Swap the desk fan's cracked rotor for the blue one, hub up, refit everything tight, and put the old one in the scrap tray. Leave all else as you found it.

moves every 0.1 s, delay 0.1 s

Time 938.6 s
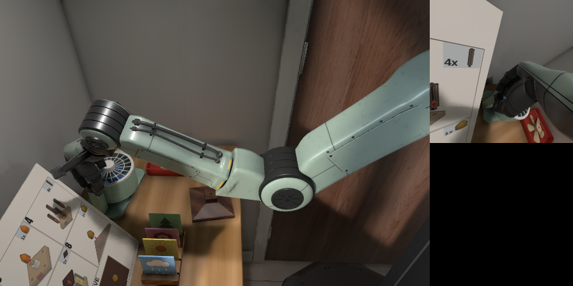C541 R425640374499600497430501571027t519533649i531580650m508579650r487549578e530612352

Ri500499500
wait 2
R500500500500493500500
R501500500500486500500
R501500500500480500500
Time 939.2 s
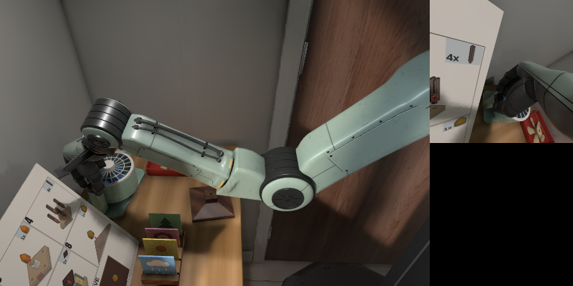C541 R425641374499600497425501566027t519533649i531579650m508579650r487548579e531612352

R500499500500476500500
R500499500500472501500
R500499500500469501500
R500499501499467500500
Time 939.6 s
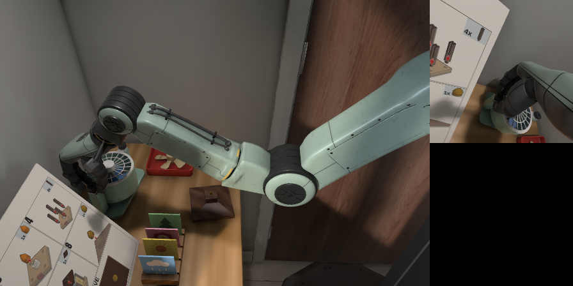C541 R425640374500600498405500532027t519533649i531579650m508579650r487548579e534614356

R499499502499466500500
R500500502499466501500
R500500502499466501500
R499499501499467501500
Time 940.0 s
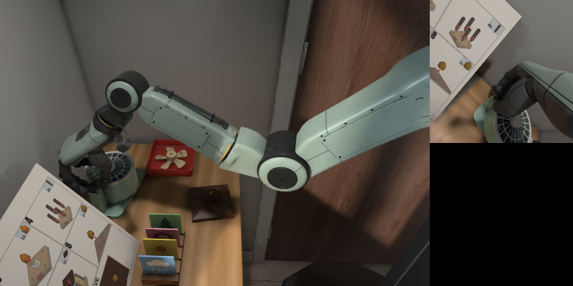C541 R425640375500600498402500480027t519533649i531579650m508579650r487548579e532612364

R499499501499468500500
R500500501500471500500
R500500501500474500500
R500499501500478500500
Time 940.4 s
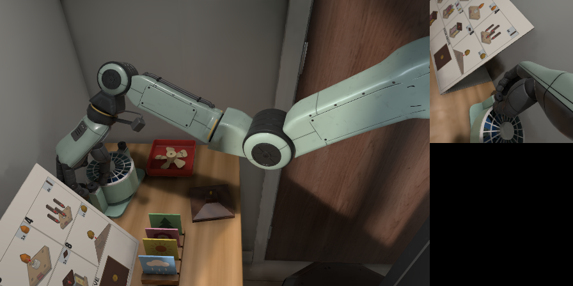C541 R425640376501600499422500438027t519533649i531579650m508579650r487548579e525603371

R500498500500483500500
R500499500500491499500
hold
R500500500500500500500
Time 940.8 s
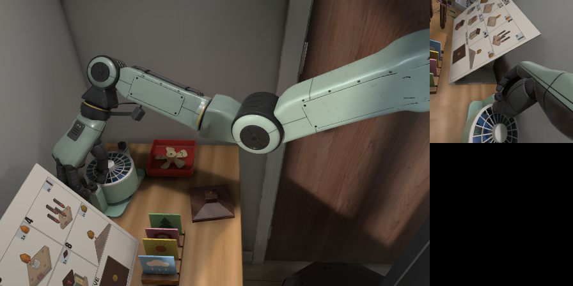C541 R425640376501600500436501423027t519533649i531579650m508579650r487548579e520595374

hold
Rt500502500i500499500m500498500
R500500499t500505500i500496500m500495500
R500501498t500505500
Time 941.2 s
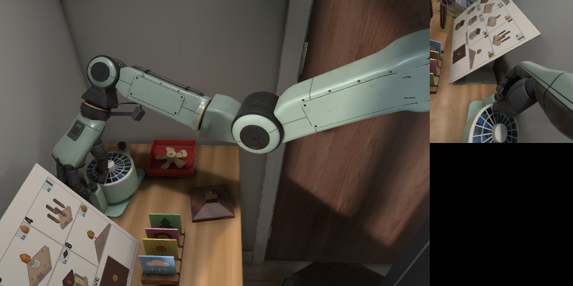C541 R425640376501600500436500423025t520534649i531578650m508578650r487548579e520595374

Rt500505500i500496500m500495500
R500500499t500504500i500496500m500495500
Rt500499500i500496500m500495500
Rt500499500i500495500m500500499
Rt500504499i500499500m500498499
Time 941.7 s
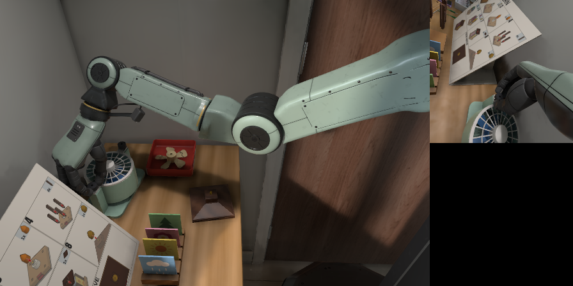C541 R425640375501600500436500423016t520537649i531572650m508572650r487548579e520595374

Rt501509498i499499499m500497499r500500498
R500500501500501500500t500507498i499501499m500497499r500500496
R500500500500505500500t500506499i500499499
R500500500500509500500t500505499r500500497
R500499500500513500500r500501497
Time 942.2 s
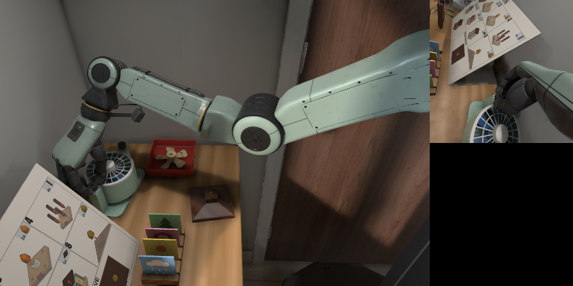C541 R425640375501600500434500425014t520539649i531573650m508572650r487548576e521597374

R500500499500515500500
R500500499500518500500
R500500499501520500500i499498500r500501499
R500500500501521500500t501506499m500497499r500501499
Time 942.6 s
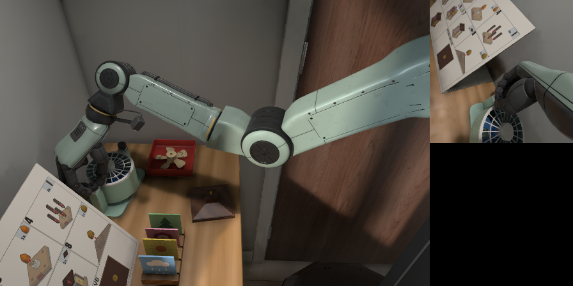C541 R425640375501600499418501443014t519539649i531573650m508572650r487549573e525603371

R500500500500522500500r500501498
R500500500500524500500t502506498i499497499
R500500500500524500500
R500500499500525500500r500500499
